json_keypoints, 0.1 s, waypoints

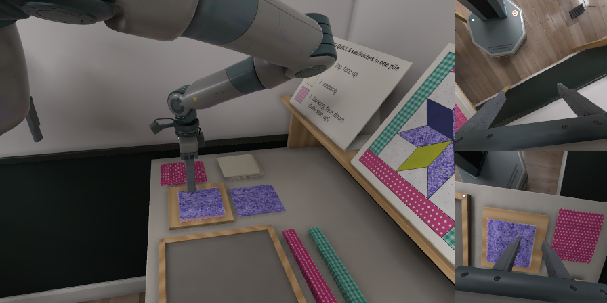R 491 -219 54, -1 0 -100, 95 33 -1, 53. L 443 276 193, 0 0 -100, 0 100 0, 128. Base. Camera -222 -438 598, 85 13 -51, 15 -99 1
{"right": {"points": [491.3, -218.6, 174.2, 456.3, -231.1, 54.4, 525.1, -207.3, 54.0]}, "left": {"points": [443.3, 276.5, 313.4, 443.1, 350.5, 193.4, 443.2, 202.5, 193.4]}, "base": [0.0, 0.0, 0.000]}

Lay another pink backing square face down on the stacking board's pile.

{"right": {"points": [550.0, -176.8, 164.0, 512.5, -190.2, 45.1, 581.3, -166.5, 43.0]}, "left": {"points": [442.7, 276.9, 313.1, 442.6, 350.8, 193.1, 442.7, 202.8, 193.1]}, "base": [-0.1, -0.3, 0.000]}
